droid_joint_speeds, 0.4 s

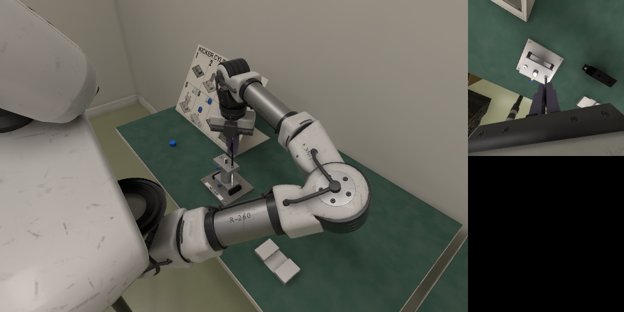R joints 41 111 -69 123 -61 95 41, 559 165 173, 0 1 -100, 72 -69 -1, 5. Torso joints 578. Base. Camera 231 -327 669, 42 62 -66, 83 -55 1

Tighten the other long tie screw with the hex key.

[0.00, 0.02, -0.01, 0.01, 0.00, -0.01, 1.96, 1.00, 0.001, 0.000, 0.000, 0.000]
